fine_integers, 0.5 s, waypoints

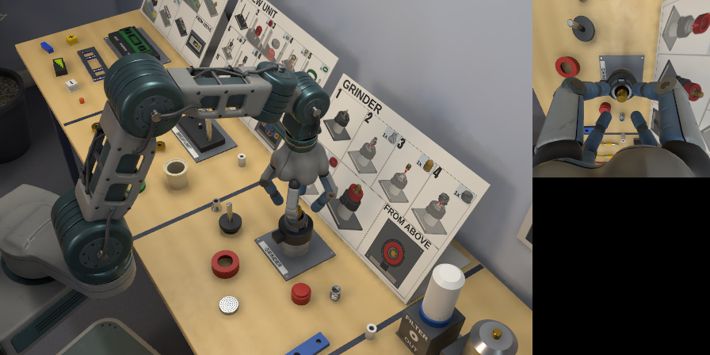R 452 -322 954, -1 0 -100, 44 -90 0, 56, tips 0 -38 157, 37 0 157, 0 37 157, -38 0 157. Base. Camera -221 -796 1845, 54 45 -71, 64 -77 0
45180,-32188,95382,-30584,-7047,79,5578,0,-3763,15747,3661,0,15719,0,3715,15704,-3781,0,15688,0,0,0

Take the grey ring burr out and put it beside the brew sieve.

45312,-32113,91224,-30639,-7089,8,2202,0,-2388,15674,2270,0,15735,0,2366,15719,-2431,0,15704,4,-1,1
